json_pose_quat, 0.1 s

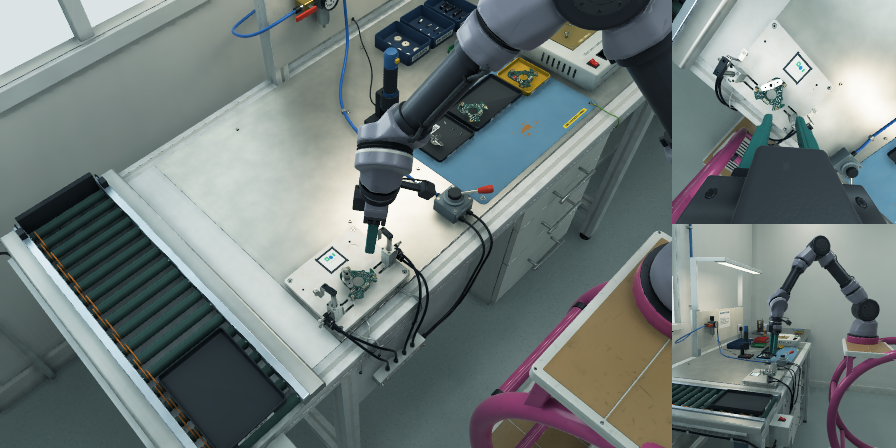R 695 170 968, 7 5 -100, 63 -78 0, 34. Camera 226 644 1923, 46 -38 -81, -69 -73 -5
{"arm": {"position": [0.695, 0.170, 0.968], "rotation": [0.014, -0.941, -0.335, -0.042], "gripper": 0.034}}

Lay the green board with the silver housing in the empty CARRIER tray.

{"arm": {"position": [0.700, 0.202, 0.943], "rotation": [0.015, -0.943, -0.330, -0.048]}}
